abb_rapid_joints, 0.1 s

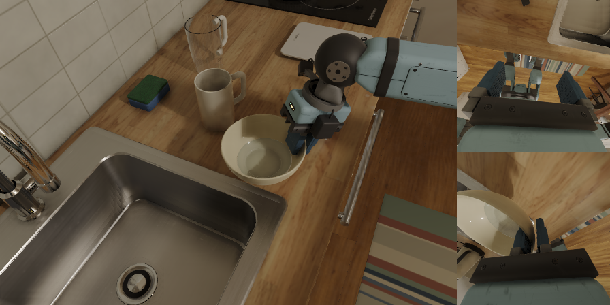R joints 36 84 -36 93 95 -76 53, 533 -643 1005, 22 20 -96, -71 -64 -29, 13. L joints 97 8 -71 85 -85 110 -101, 557 -37 1231, 0 0 -100, 0 -100 0, 94. Torso joints 296. Camera 433 -235 1486, 33 -54 -77, -89 -45 -7
T_ROB_R: MoveAbsJ [35.6,83.9,-36.4,92.8,95.2,-75.9,53.1], vmax, fine, tool0;
T_ROB_R: g_MoveTo 13.2;
T_ROB_L: MoveAbsJ [96.5,8.5,-71.3,85.3,-84.8,110.1,-101.1], vmax, fine, tool0;
T_ROB_L: g_MoveTo 94.0;
Set_torso [296.5];

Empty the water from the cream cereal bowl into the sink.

T_ROB_R: MoveAbsJ [39.6,76.9,-35.7,92.9,89.6,-79.9,58.1], vmax, fine, tool0;
T_ROB_R: g_MoveTo 0.0;
T_ROB_L: MoveAbsJ [96.5,8.6,-71.3,85.5,-84.8,110.0,-101.0], vmax, fine, tool0;
